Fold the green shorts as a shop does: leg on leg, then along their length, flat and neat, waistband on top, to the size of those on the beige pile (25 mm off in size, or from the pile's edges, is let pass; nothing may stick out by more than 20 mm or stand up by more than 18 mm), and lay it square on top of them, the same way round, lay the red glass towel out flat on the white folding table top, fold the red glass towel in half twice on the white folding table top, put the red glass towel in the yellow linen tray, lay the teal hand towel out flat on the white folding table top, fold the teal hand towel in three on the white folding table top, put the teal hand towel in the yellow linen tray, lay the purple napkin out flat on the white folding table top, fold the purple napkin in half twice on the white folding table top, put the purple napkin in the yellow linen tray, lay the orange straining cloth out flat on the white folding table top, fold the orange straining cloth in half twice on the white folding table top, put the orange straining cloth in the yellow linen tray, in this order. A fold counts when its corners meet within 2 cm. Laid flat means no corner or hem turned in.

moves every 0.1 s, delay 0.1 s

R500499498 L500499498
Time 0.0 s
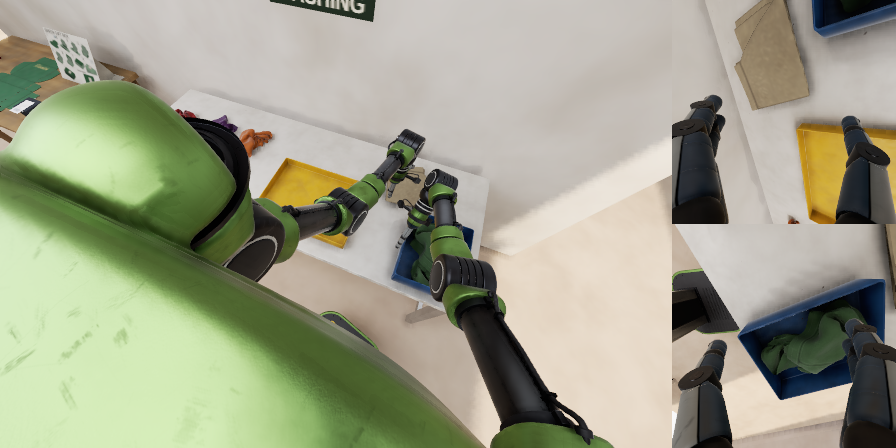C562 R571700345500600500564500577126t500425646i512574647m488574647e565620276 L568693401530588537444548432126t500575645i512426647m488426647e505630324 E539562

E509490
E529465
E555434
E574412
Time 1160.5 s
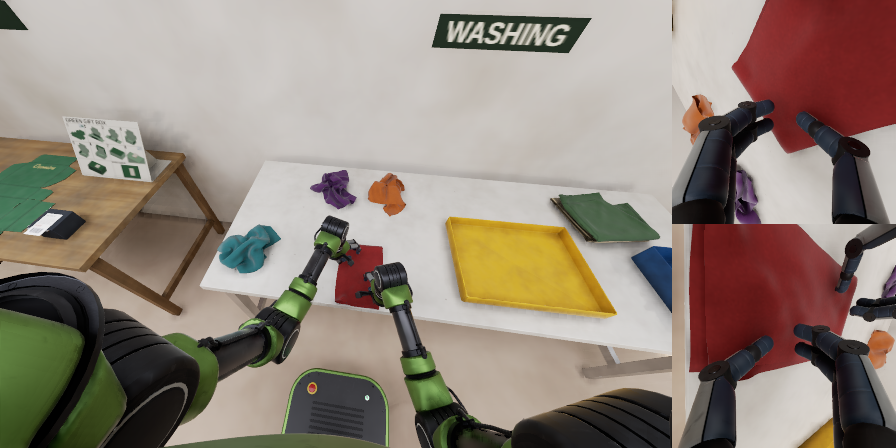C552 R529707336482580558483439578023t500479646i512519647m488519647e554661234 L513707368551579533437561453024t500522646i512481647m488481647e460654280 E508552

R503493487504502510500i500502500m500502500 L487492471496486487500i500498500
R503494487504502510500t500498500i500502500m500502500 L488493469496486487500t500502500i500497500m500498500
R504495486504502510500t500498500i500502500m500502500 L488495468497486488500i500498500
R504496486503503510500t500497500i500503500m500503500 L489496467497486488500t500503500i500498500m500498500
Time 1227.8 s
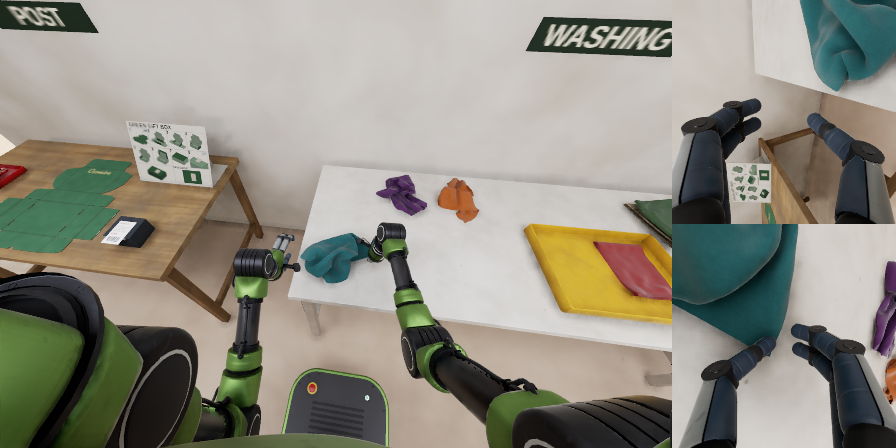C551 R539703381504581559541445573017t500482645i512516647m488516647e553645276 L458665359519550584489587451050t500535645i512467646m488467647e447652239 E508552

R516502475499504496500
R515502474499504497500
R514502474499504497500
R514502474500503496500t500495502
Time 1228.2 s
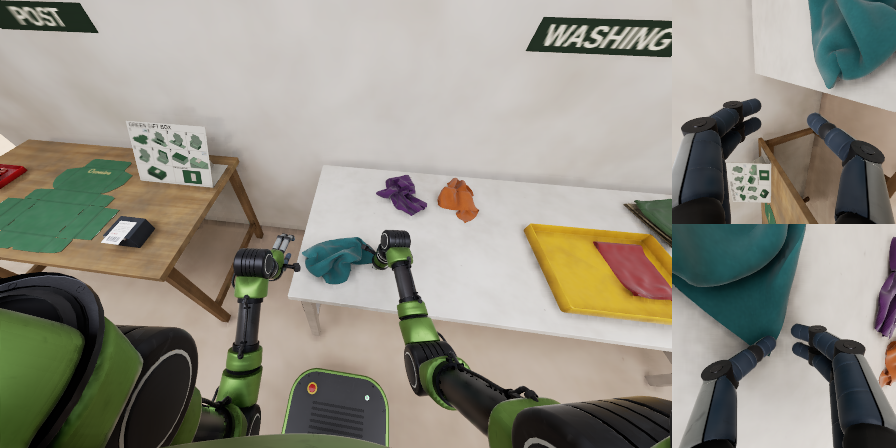C551 R545703374510581558543444571017t500482645i512516647m488516647e554648269 L458665359519550584489587451050t500535645i512467646m488467647e447652239 E508552

R513503474500503496500
R512503473499502497500
R511502473499502497500
R511502473499502497500t500494502
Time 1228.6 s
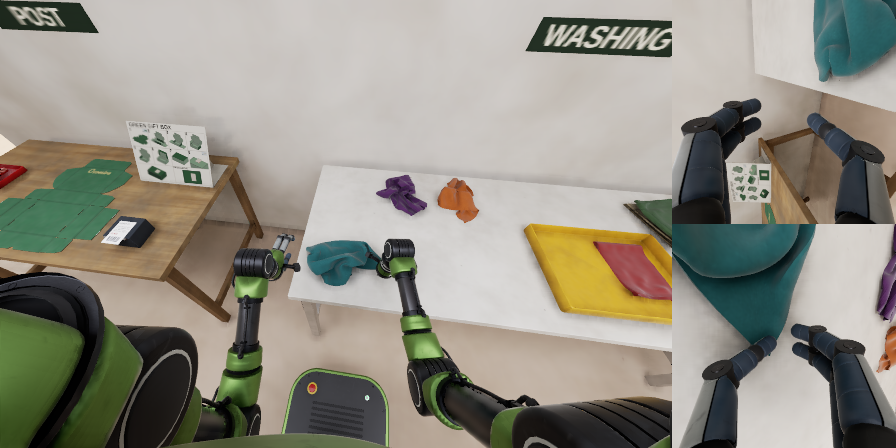C551 R549703365515581557542442570016t500483645i512516647m488516647e555650260 L458665359519550584489587451050t500535645i512467646m488467647e447652239 E508552

R510502473499502497500
R510502472499503497500
R509502472500503496500
R509502472
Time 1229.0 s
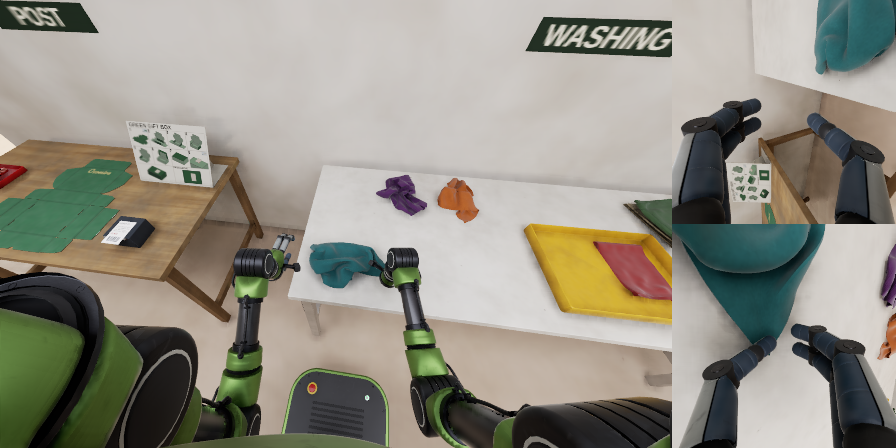C551 R552703357519580557542441569016t500483646i512516647m488516647e556652252 L458665359519550584489587451050t500535645i512467646m488467647e447652239 E508552

R508502472499501497500
R508502471499501497500
R508502471499500496500
R507502471499500496500
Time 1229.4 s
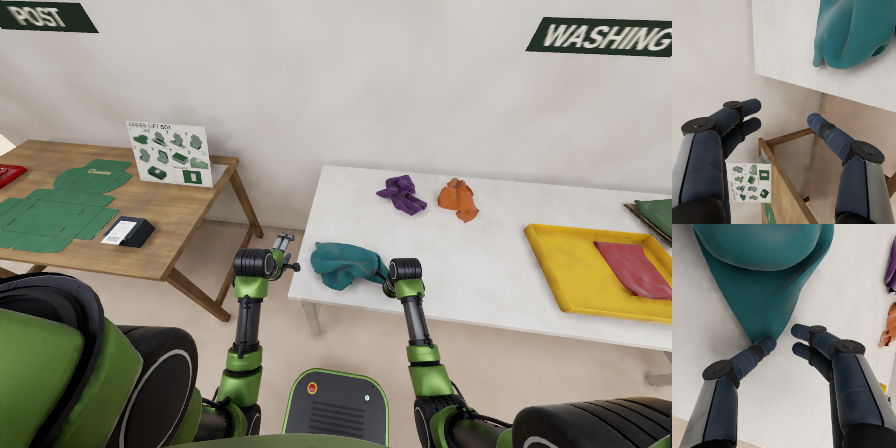C551 R555703348523580556541440568016t500483646i512516647m488516647e556653243 L458665359519550584489587451050t500535645i512467646m488467647e447652239 E508552

R507502471499500496500
R506502472499500497500
R505502472499500497500
R505502472499500497500
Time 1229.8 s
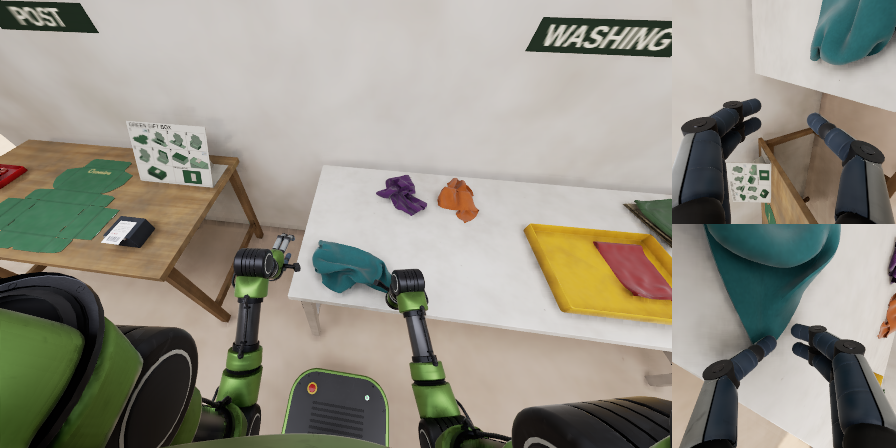C551 R557703338526579556539439569016t500483646i512516647m488516647e557653235 L458665359519550584489587451050t500535645i512467646m488467647e447652239 E508552

R504502475499500497500t500493502
R503502480
R502502488499500498500
R501502493499500499500
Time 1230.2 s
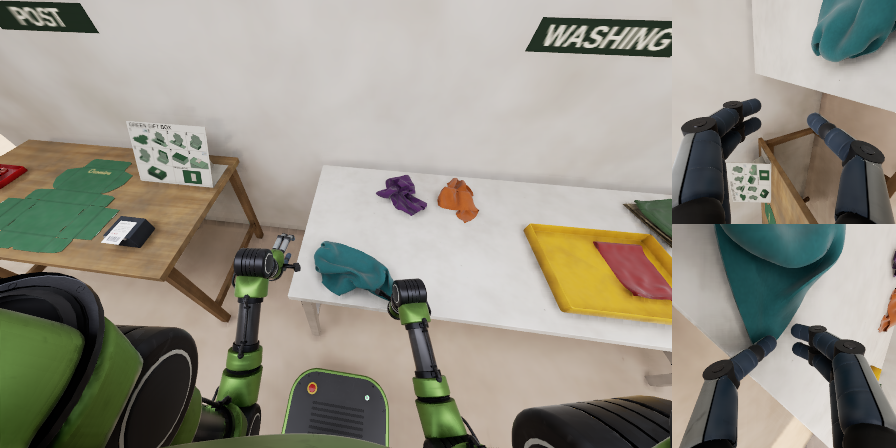C551 R559703331528579555537438569016t500483646i512516647m488516647e558652227 L458665359519550584489587451050t500535645i512467646m488467647e447652240 E508552

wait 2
R501502498
hold
R501501498
R502497496500499500500t500492502
R502491493501497499500t500489501i500503500m500504500
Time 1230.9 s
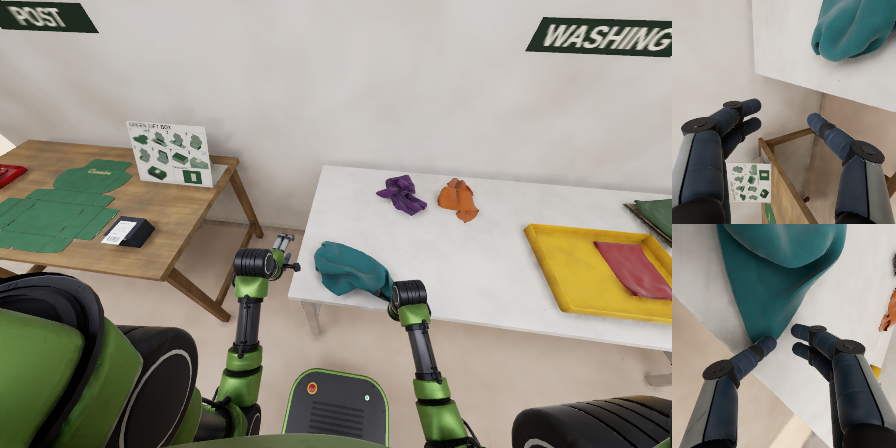C551 R559703330528579555536438570016t500483646i512516647m488516647e558652226 L458665359519550584489587451050t500535645i512467646m488467647e447652240 E508552

R501487488503494498500t500489501i500504500
R500486484506490498500t500492500
R499488478508487498500t500494499i500507500m500506500
R498490475509485497500t500500499i500505500
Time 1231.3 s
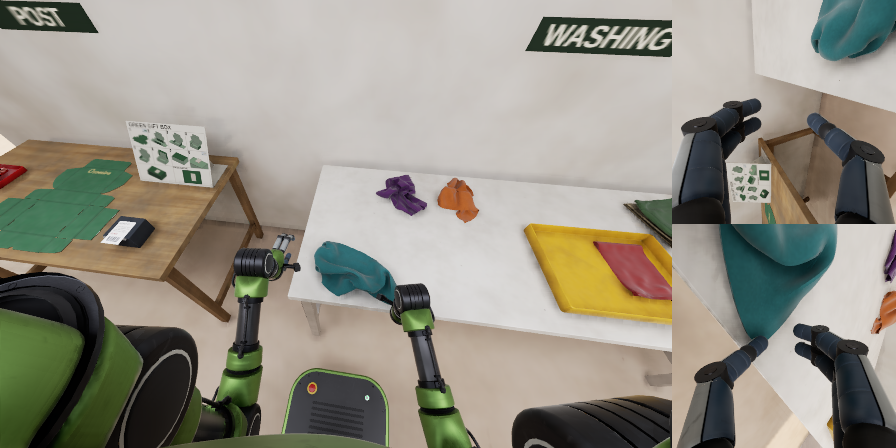C551 R559700327526577559531436570030t500472647i512519647m488519647e558652221 L458665359519550584489586451050t500535645i512467646m488467647e447652239 E508552

R497493474510484497500t500498499i500509500m500509500
R496495475511484497500t500500499i500505500m500506500
R497497480511484497500t500494500i500510500m500510500
R498500486511484497500t500498500i500504500m500504500
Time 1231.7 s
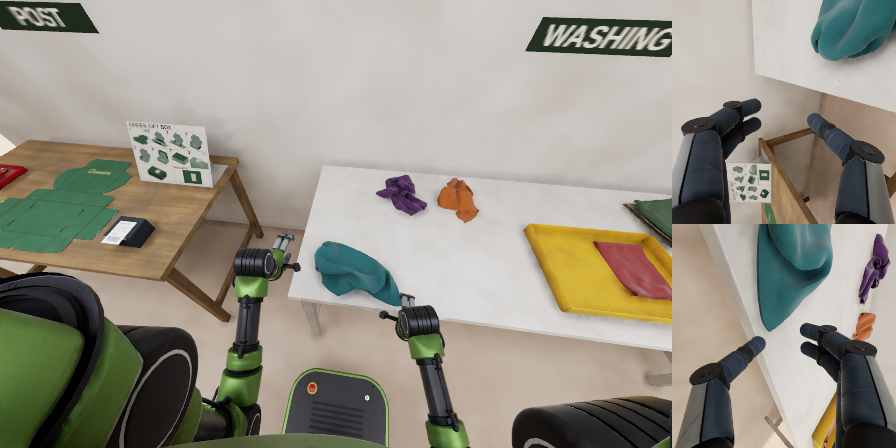C551 R558697319516568571516427567040t500470646i512527647m488527647e560647205 L458665359519550584489587451050t500535645i512467646m488467647e447652240 E508552

R499507492511483498500t500491500i500510500m500510500
R500516496510484499500t500497500i500503500m500503500
R500523499509485500500t500491500i500509500m500509500
R500527500508487500500t500497500i500503500m500503500
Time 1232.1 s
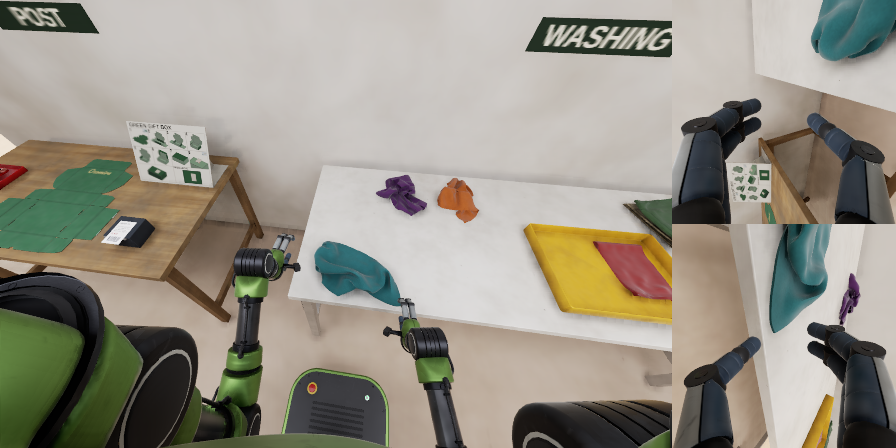C551 R557699316502558581502419558054t500464646i512535647m488535647e557643195 L458665359519550584489587451050t500535645i512467646m488467647e447652240 E508552

R501524501507489500500t500493500i500508500m500507500
R501519501505492500500
R501511500
hold
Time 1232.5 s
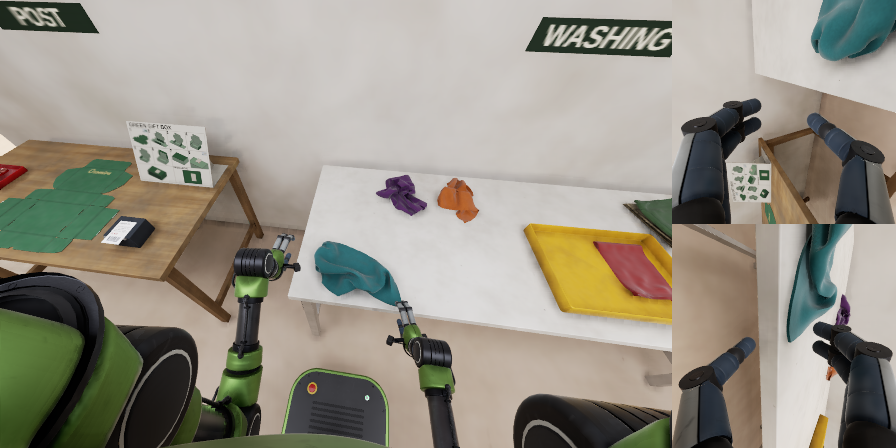C551 R557707317490551585494414551066t500458646i512541647m488541647e552642195 L458665359519550584489586451050t500535645i512467646m488467647e447652240 E508552

hold
hold
R498501502
R496502505t500499500m500502500
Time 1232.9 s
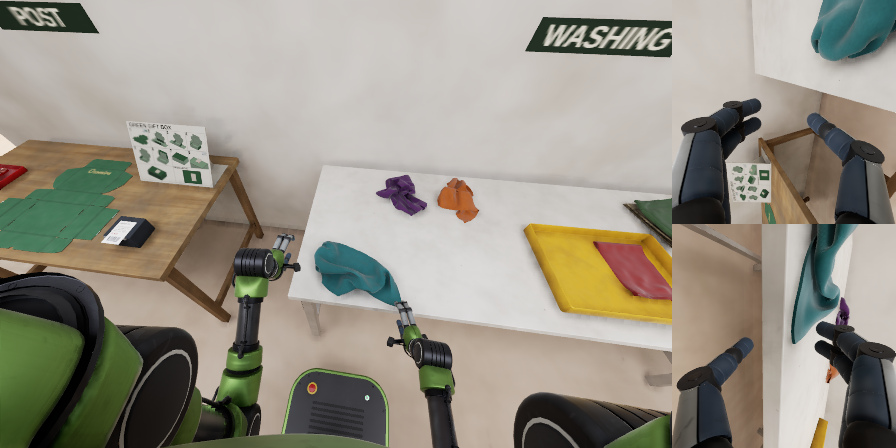C551 R557708317489550586493414550069t500457646i512543647m488542647e551642195 L458665359519550584489587451050t500535645i512467646m488467647e447652240 E508552

R494503510
R493505512t500498500i500502500
R493507513
R493509513t500498500m500501500
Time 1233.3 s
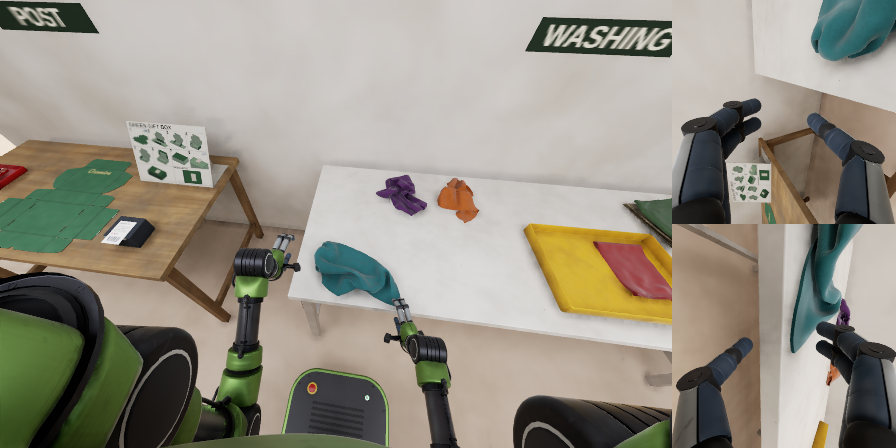C551 R555710320489550586493414550071t500455646i512544647m488544647e553644197 L458665359519550584489587451050t500535645i512467646m488467647e447652240 E508552

R495511511
R497513509501500500500
R499512506
R499511503
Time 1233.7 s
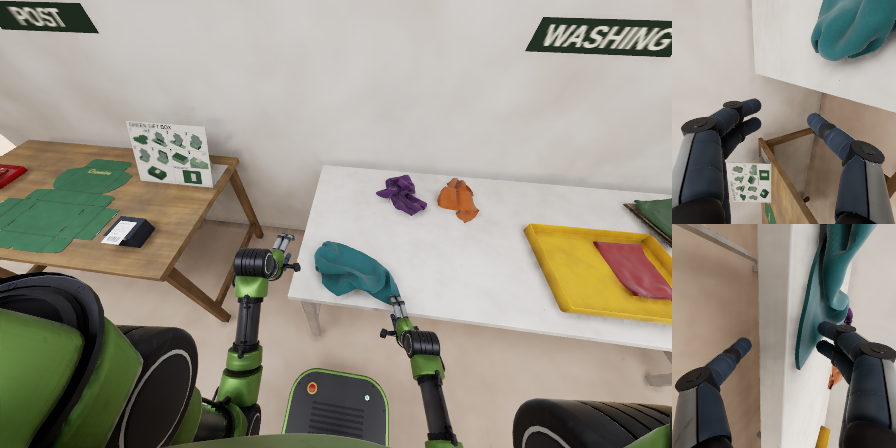C551 R553714324489550586493413550073t500454646i512545647m488544647e556646202 L458665359519550584489586451050t500535645i512467646m488467647e447652240 E508552

hold
hold
hold
R501501499
R502503499
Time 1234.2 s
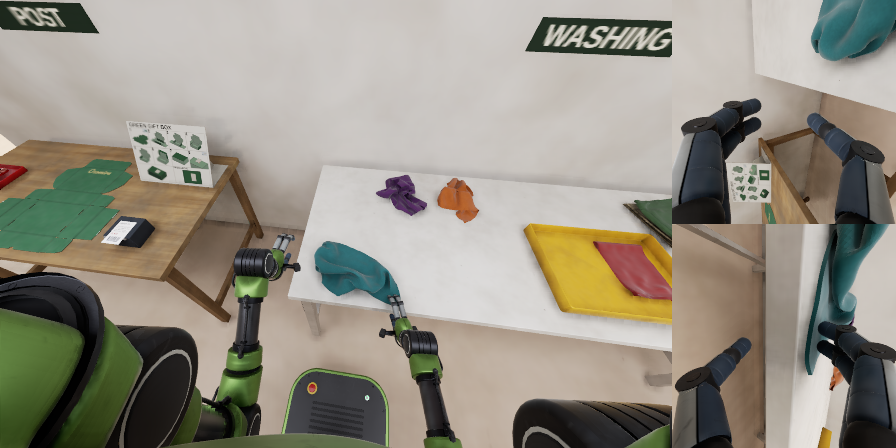C551 R553716325489550586493413549074t500454646i512545647m488545647e556646203 L458665359519550584489587451050t500535645i512467646m488467647e447652240 E508552

R502503497
R501503494499499501500m500500499
R500502491i500499499m500499499
R500501490i500498499
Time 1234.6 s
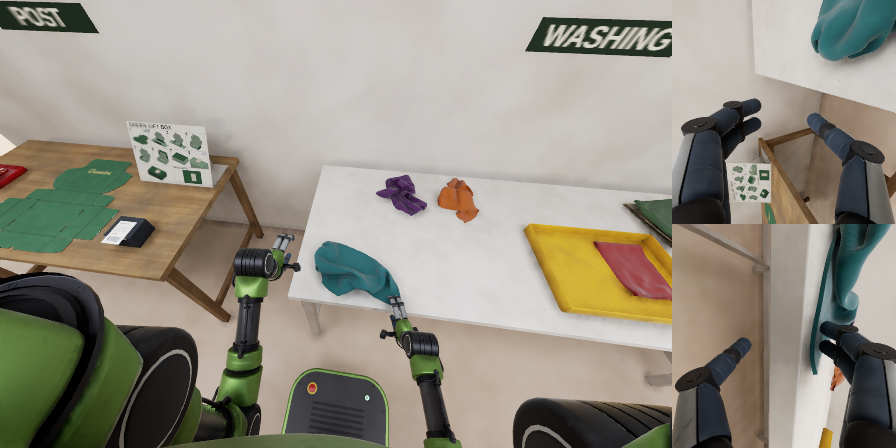C551 R553717324488550586494413549076t500454646i512547647m488547647e555646203 L458665359519550584489587451050t500535645i512467646m488467647e447652240 E508552

R499501490500500500500i500497500m500497500
R499501490i500496500m500496500
R499501489m500495500
R499500489i500495500
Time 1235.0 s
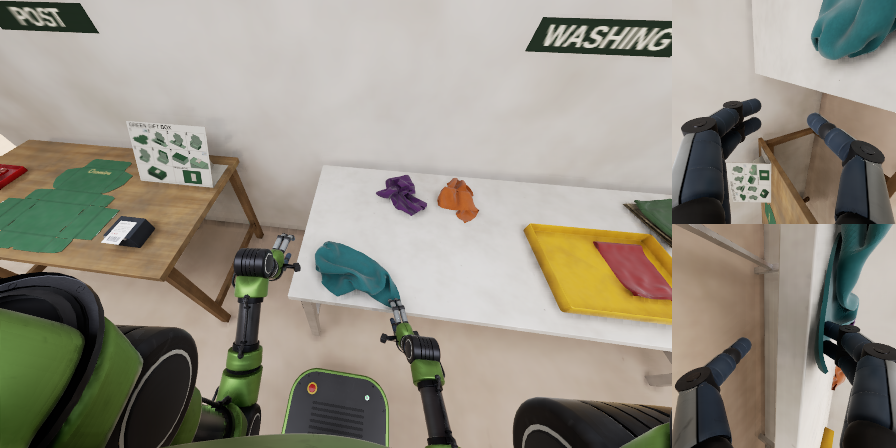C551 R553717321488550586494413549077t500454646i512548646m488548646e555645200 L458665359519550584489587451050t500535645i512467646m488467647e447652240 E508552

R499500490m500494500
R499500490i500498500m500497501
R499501489t500504500i500496501m500496501
R499501489t500500499i500499500m500499500
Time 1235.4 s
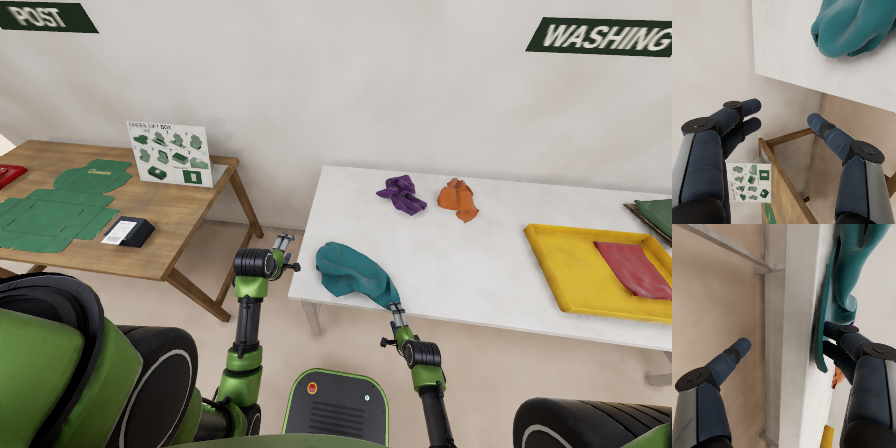C551 R553716317488550586494413549076t500454646i512547646m488547646e555644198 L458665359519550584489587451050t500535645i512467646m488467647e447652240 E508552

R498500489t500505500i500495500m500495500
R498500489t500499500i500497500m500497500
R499500491t500505500
R499500493t500498500i500497500m500496500
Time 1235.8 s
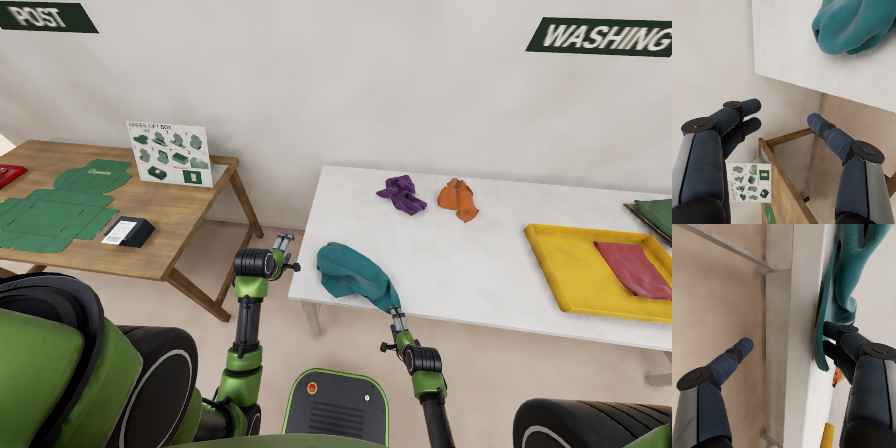C551 R552716314488550586494413549073t500457645i512546647m488547646e555642195 L458665359519550584489587451050t500535645i512467646m488467647e447652240 E508552

hold
Ri500496500m500495500
Rm500495500
hold
Ri500497500m500494500
Rt500503500i500495500
R500500500502500500500i500498500m500497500
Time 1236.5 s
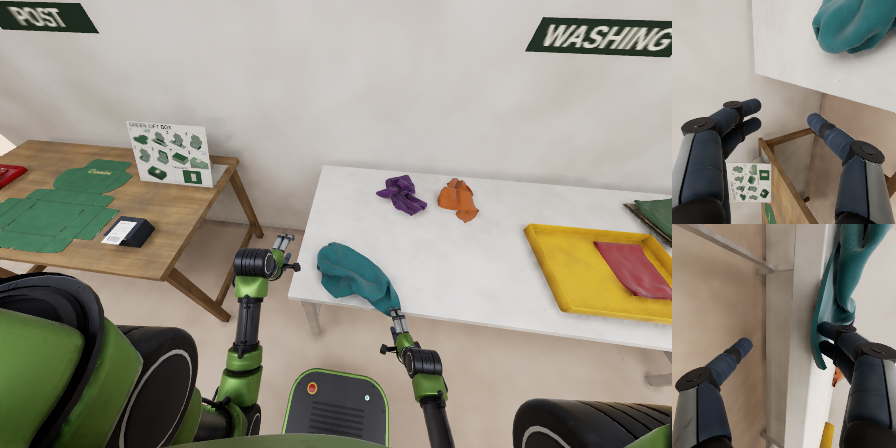C551 R552716313488550586494413549073t500455645i512544647m488546646e555642193 L458665359519550584489587451050t500535645i512467646m488467647e447652240 E508552

R500500501504500500500t500507500i500495500m500494500
R499498503508501501500t500505500i500495500m500493500
R499496505510501501500t500508500i500491500m500488500
R499494505509501501500t500511500i500488500m500488500
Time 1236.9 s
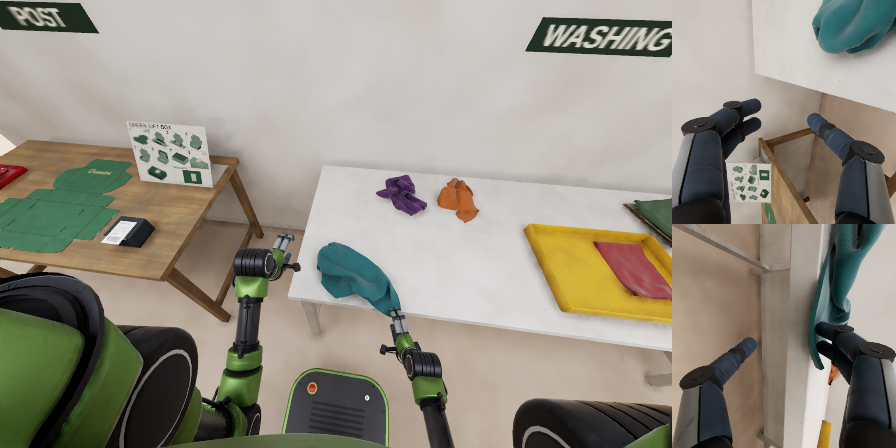C551 R552716314488544589494410544064t500461645i512541647m488543647e555641193 L458665359519550584489587451050t500535645i512467646m488467647e447652240 E508552

R499493505506500500500t500512500i500488500m500488500
R500492504503500500500t500512500i500488500m500488500
R500491503t500512500i500488500m500488500
R500491503498500500500t500511500i500487500m500488500
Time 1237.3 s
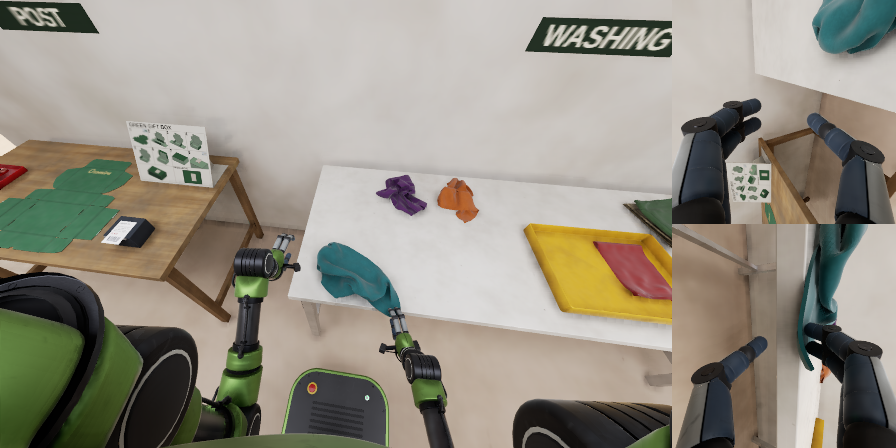C551 R552713316488538592495408538038t500474646i512529647m488530647e556641192 L458665359519550584489587451050t500535645i512467646m488467647e447652240 E508552

R499490502495500500500i500487500m500487500
R499490502493500499500t500505500i500487500m500487500
R499490502492500499500t500505500i500493499m500494499
R500492502492500499500t500505500i500493499m500493499
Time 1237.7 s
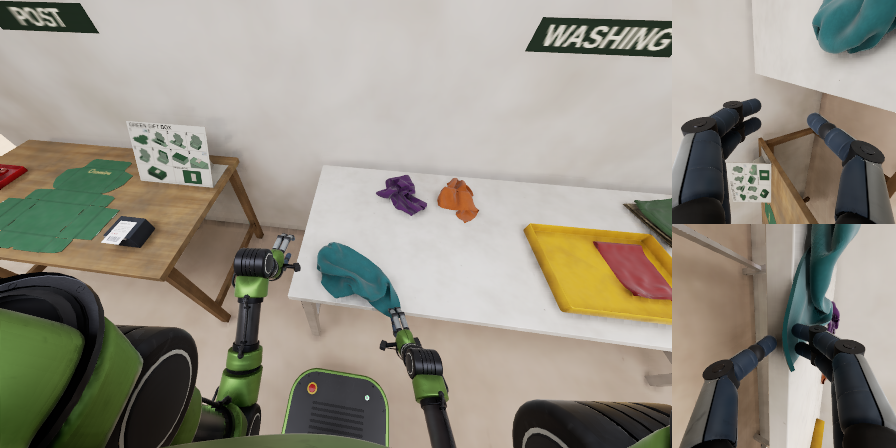C551 R551710316488543589494410543016t500484646i512515647m488518647e556641192 L458665359519550584489587451050t500535645i512467646m488467647e447652240 E508552

R500493501493500499500t500505500i500493499m500493499
Rt500505500m500495500
Rt500505500i500495500m500495500
Rt500506500i500494500m500495500
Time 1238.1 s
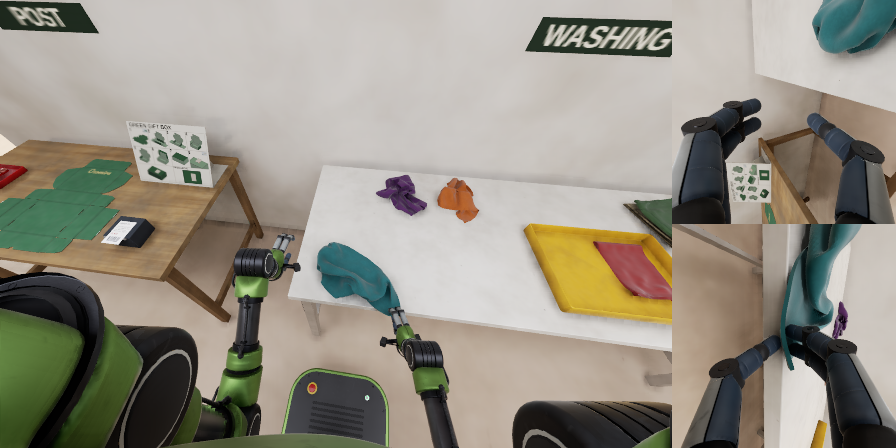C551 R551708317489550586493413549005t500489646i512510647m488512647e557642194 L458665359519550584489587451050t500535645i512467646m488467647e447652240 E508552

Rt500506500m500495500
Rt500507499i500495499m500494500
Rt500503498i500497498m500493499
Rm500492499
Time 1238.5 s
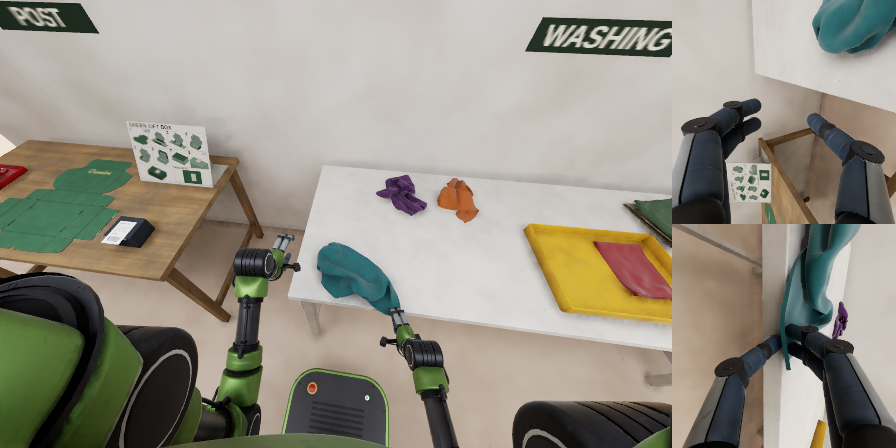C551 R551708317489550586493413549002t500491647i512510649m488510648e557642194 L458665359519550584489587451050t500535645i512467646m488467647e447652240 E508552

Rt500509496i500491497m500494497
Rt500515494i500488495m500491495
Rt500519492i500485494m500488494
hold
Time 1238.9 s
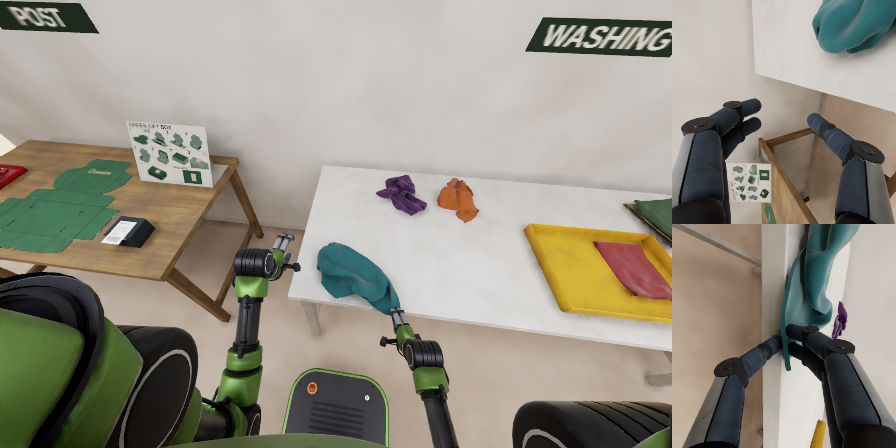C551 R551708317489550586493413549000t500492646i512510648m488509647e557642194 L458665359519550584489587451050t500535645i512467646m488467647e447652240 E508552

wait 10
R499494500
R499485502
R497474507500499501500
R496466511501498501500
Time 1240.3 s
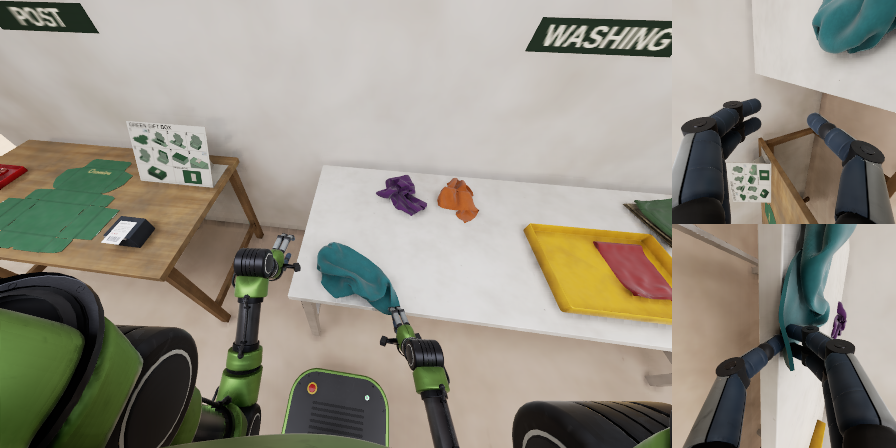C551 R551706317489550586493413549000t500493646i512510648m488509647e557642194 L458665359519550584489587451050t500535645i512467646m488467647e447652240 E508552

R494462516502498501500
R493462518503498500500
R492462520503498500500
R492462521504498501500
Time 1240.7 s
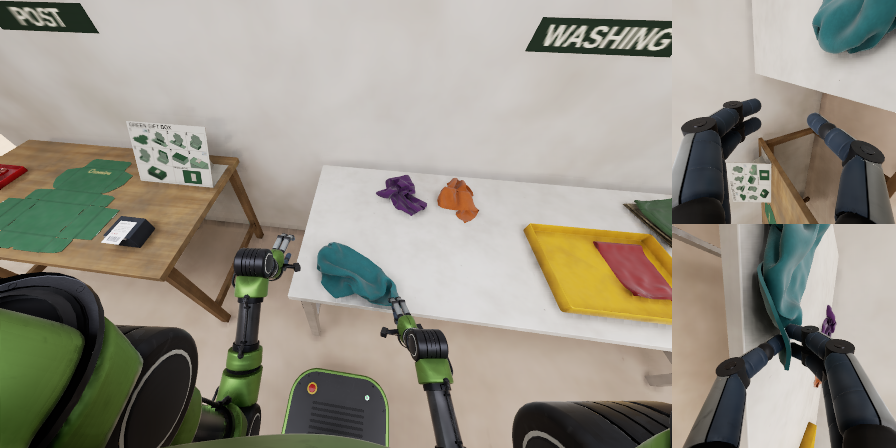C551 R549694322486548587493412548000t500493646i512510648m488509647e558643196 L458665359519550584489587451050t500535645i512467646m488467647e447652240 E508552

R492461521505498501500
R493462520505498501500
R493462520506498501500
R492463521506498501500
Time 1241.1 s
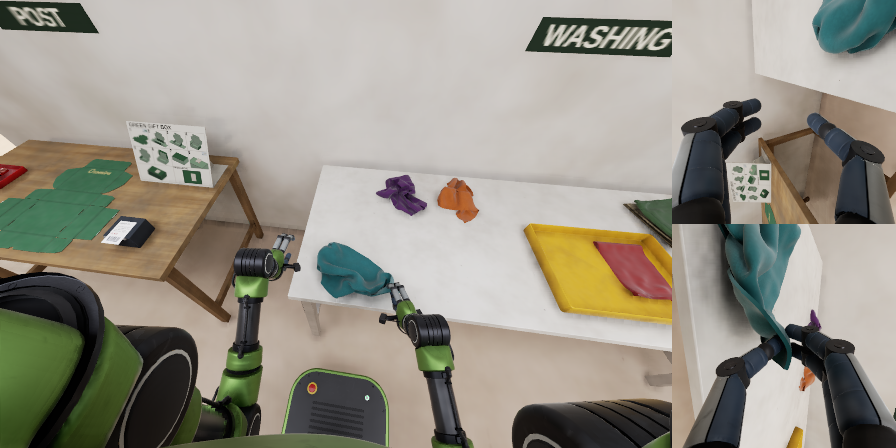C551 R547680329484544588493410543000t500493646i512510648m488509647e559646202 L458665359519550584489587451050t500535645i512467646m488467647e447652240 E508552

R492462522506499501500
R493463522506499501500
R493463522506499501500
R493463521506498501500
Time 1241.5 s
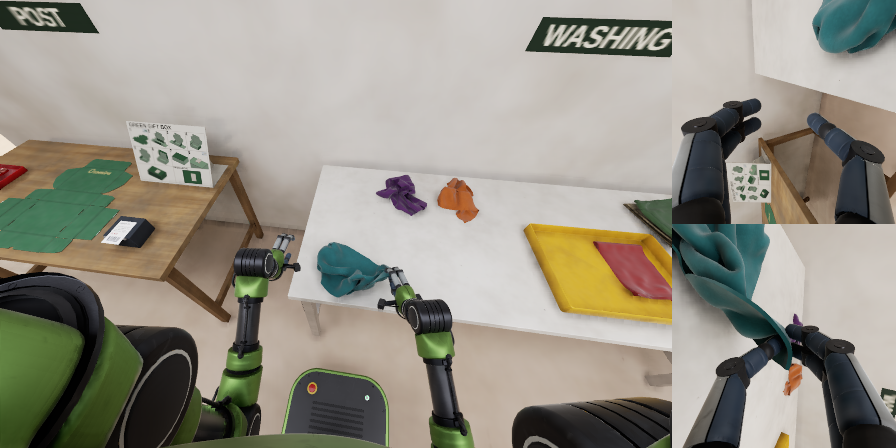C551 R544667337482537591493407537000t500494646i512510648m488509647e559648209 L458665359519550584489587451050t500535645i512467646m488467647e447652240 E508552

R493463520506498502500
R493463520506499502500
R493462519506499501500
R494461519506499501500
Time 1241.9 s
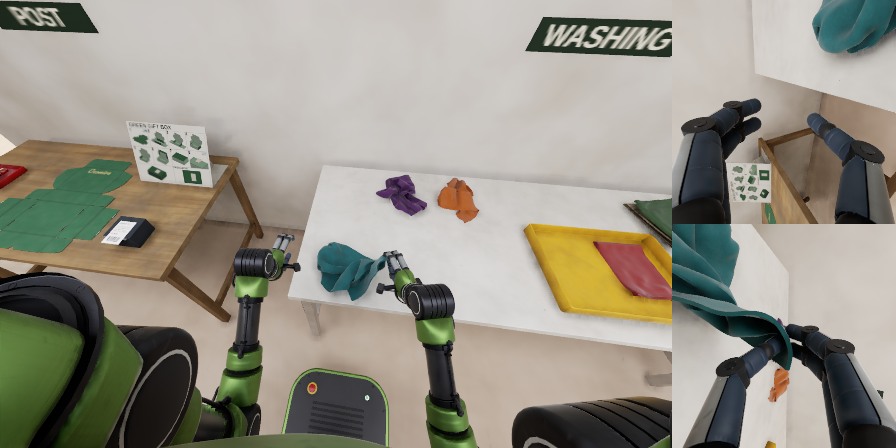C551 R541654345480531593494405530000t500494646i512510648m488509647e559651218 L458665359519550584489586451050t500535645i512467646m488467647e447652239 E508552

R494461518507499501500
R494461518507499502500
R493460517508499502500
R493460517508500502500
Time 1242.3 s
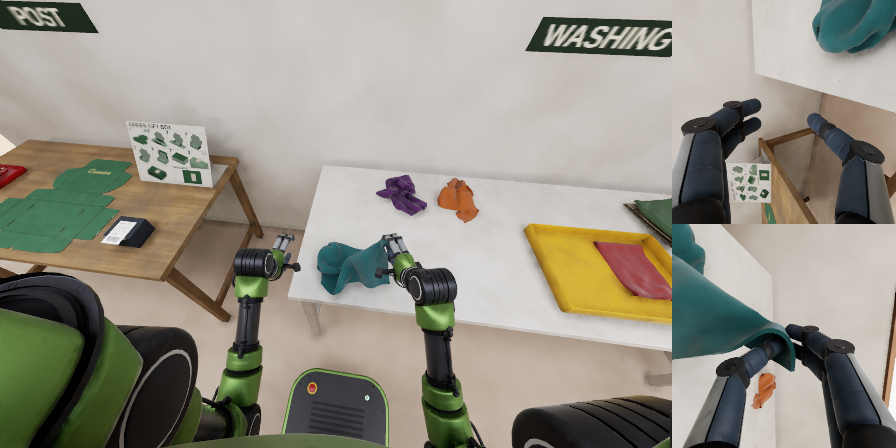C551 R539640351478523595495403523000t500494646i512510648m488509647e558653227 L458665359519550584489586451050t500535645i512467646m488467647e447652239 E508552

R493460516508500501500
R494460516508500501500
R494460516508500502500
R494460516508500502500
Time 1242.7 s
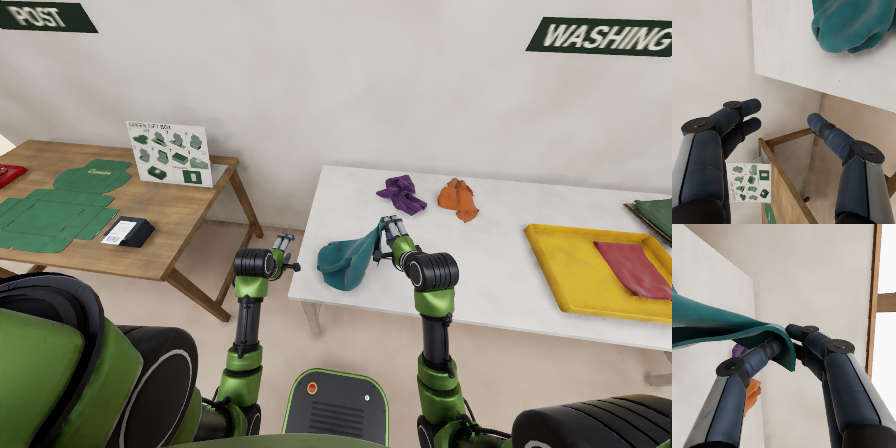C551 R537627358478514596497401514000t500494646i512510648m488509647e557653238 L458665359519550584489586451050t500535645i512467646m488467647e447652239 E508552

R494460516508500502500
R494460515508500501500
R495460514508500502500
R495459513508500502500
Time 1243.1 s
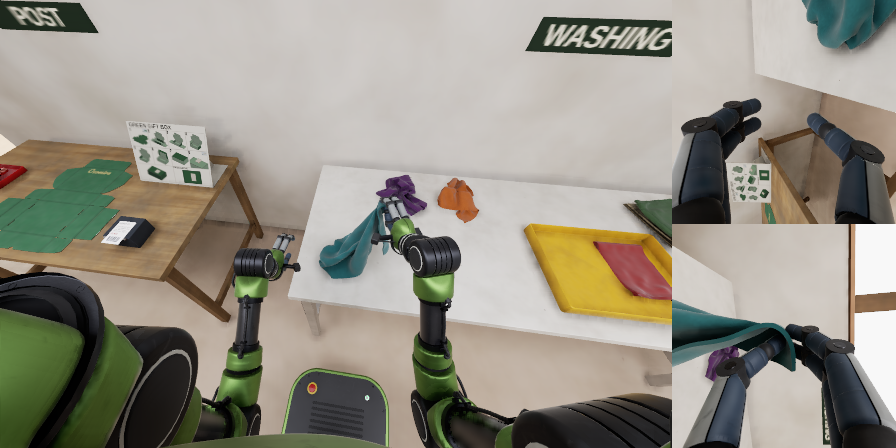C551 R534612364478504597499400504000t500494646i512510648m488509647e555652249 L458665359519550584489586451050t500535645i512467646m488467647e447652239 E508552

R496459512508500502500
R496458512508500502500
R497458511508500502500
R497458511508500501500
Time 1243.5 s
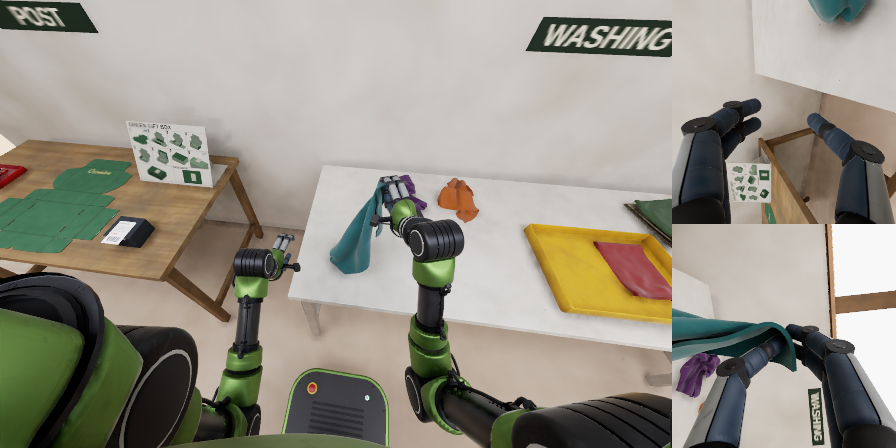C551 R533598368478495597502400495000t500494646i512510648m488509647e554650260 L458665359519550584489586451050t500535645i512467646m488467647e447652239 E508552

R498458510508500501500
R498458509508500501500
R498458508508500502500
R498458508507500502500
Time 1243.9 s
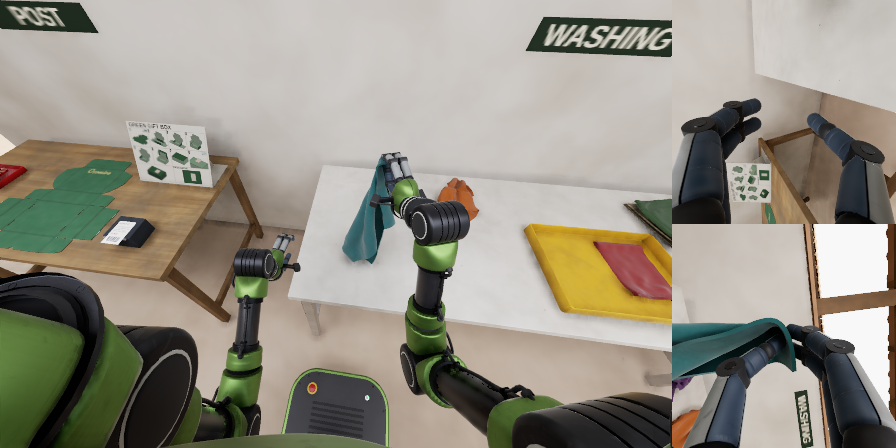C551 R530586372479485597503401486000t500494646i512510648m488509647e549650270 L456668359520550584489586451050t500535645i512467646m488467647e444655240 E508552

R498458508507500502500
R498457508508500502500
R498456507508500502500
R499456506508500502500
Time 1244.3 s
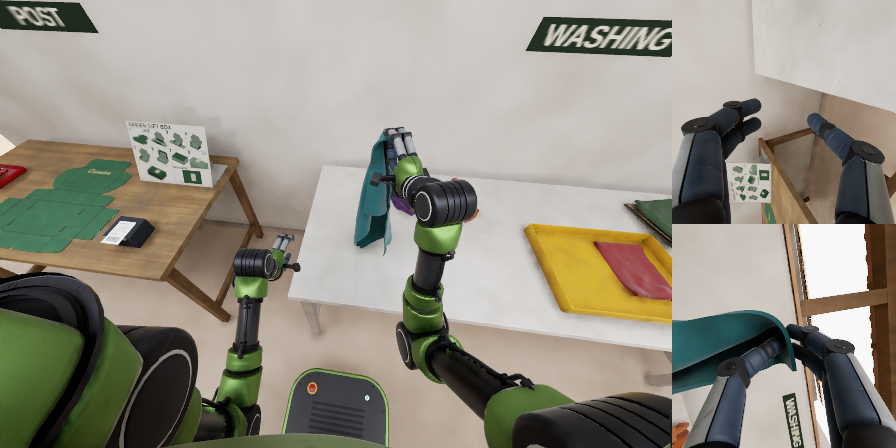C551 R530572376480477595505403477000t500494646i512510648m488509647e547645281 L456668359520550584489586451050t500535645i512467646m488467647e444655240 E508552

R499456505507500501500
R500457505507500501500
R500457505507500501500
R500458504507500502500
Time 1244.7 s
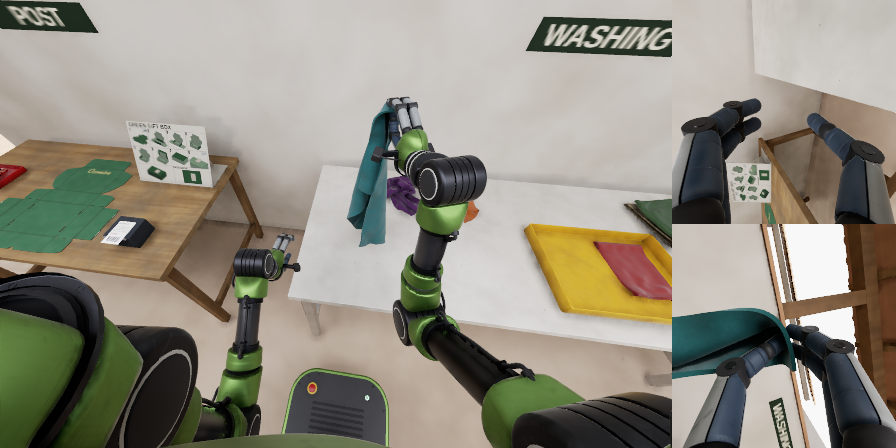C551 R529556378480468593507405469000t500494646i512510648m488509647e546638292 L456668359520550584489586451050t500535645i512467646m488467647e444655240 E508552

R499464503507500502500
R499472501
R500483500503500501500
hold
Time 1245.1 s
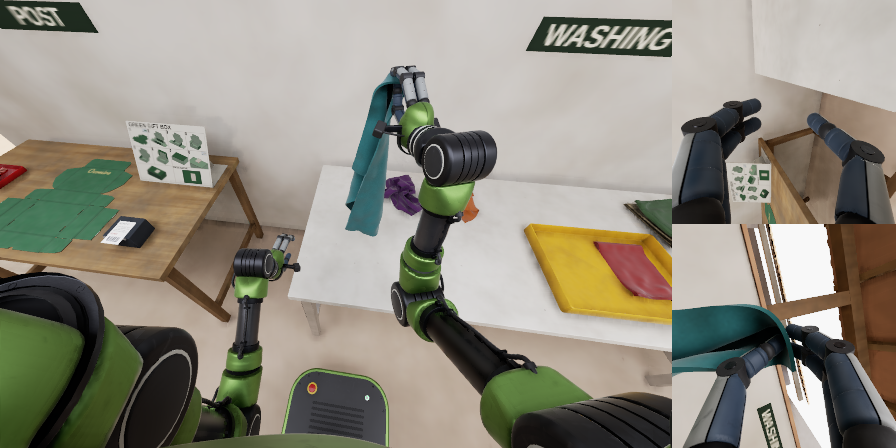C551 R529544380481461590509408462000t500494646i512510648m488509647e545632300 L456668359520550584489586451050t500535645i512467646m488467647e444655240 E508552

R501497499501500500500
hold
hold
hold
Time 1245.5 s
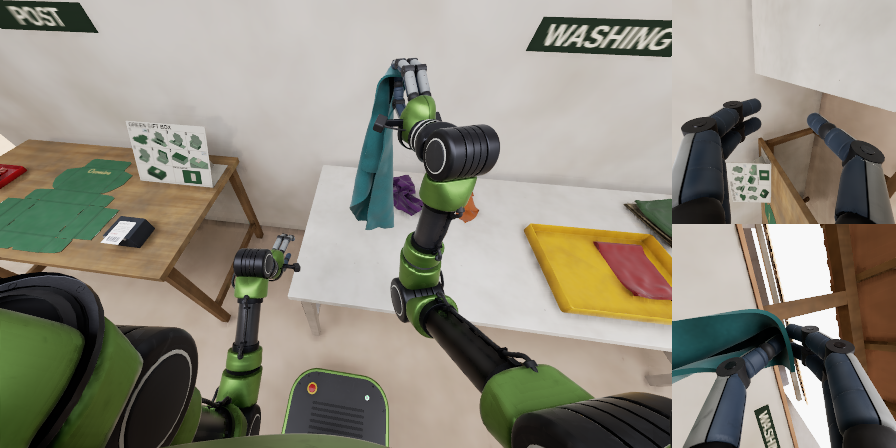C551 R529542380481460590509408461000t500494646i512510648m488509647e544631301 L456668359520550584489586451050t500535645i512467646m488467647e444655240 E508552

hold
R500499498
R501499497
hold
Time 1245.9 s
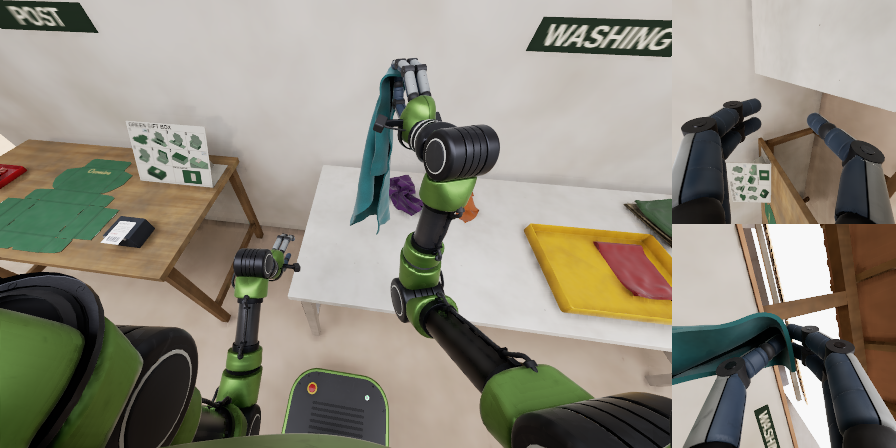C551 R529542380481460590509408461000t500494646i512510648m488509647e545631301 L456668359520550584489586451050t500535645i512467646m488467647e444655240 E508552

hold
hold
hold
hold
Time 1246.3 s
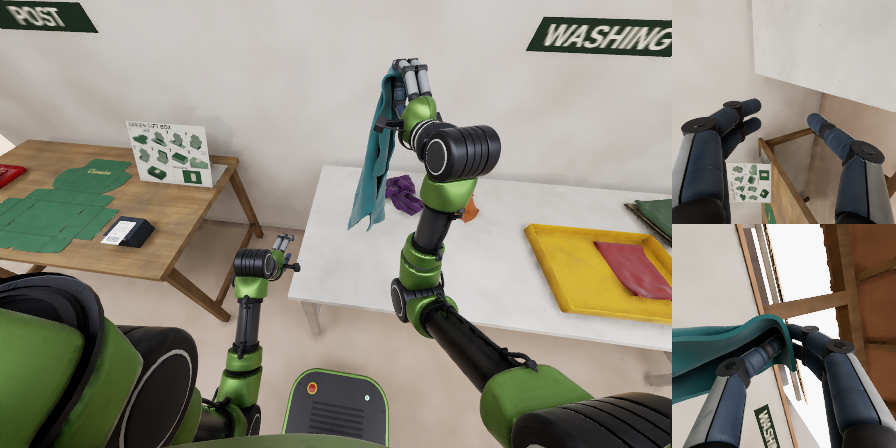C551 R529542380481460590509408461000t500494646i512510648m488509647e545631301 L456668359520550584489586451050t500535645i512467646m488467647e444655240 E508552

hold
hold
hold
hold
